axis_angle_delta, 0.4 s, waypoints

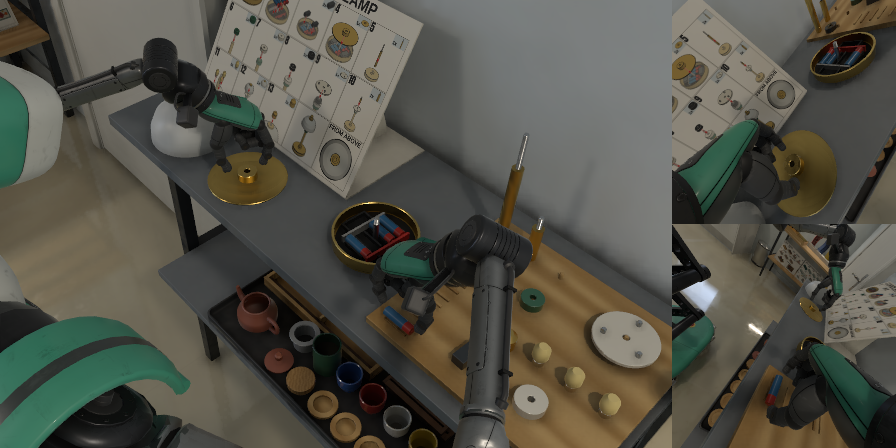R 490 -239 30, 0 0 -100, 12 99 0, 36, tips 15 12 125, 15 80 125, 6 44 74, -10 41 66, -21 39 60. L 577 143 25, 0 0 -100, -85 53 0, 29, tips 15 -17 124, 15 -77 125, 6 -44 75, -10 -40 66, -21 -39 59. Base. Camera -13 -540 770, 55 45 -71, 64 -77 1

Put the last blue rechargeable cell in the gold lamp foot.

right position: 0.0 -0.1 -1.1; gripper: 2.8; thumb: 0.0 0.6 0.0; index: 0.1 -0.3 0.0; middle: 0.0 0.0 0.0; ring: 0.0 0.0 -0.1; little: 0.0 0.0 0.0
left thumb: 0.0 0.0 0.0; index: 0.0 0.0 0.0; middle: 0.0 0.0 0.0; ring: 0.0 0.0 -0.1; little: 0.0 0.0 0.0
base: 0.0 0.0 0.0
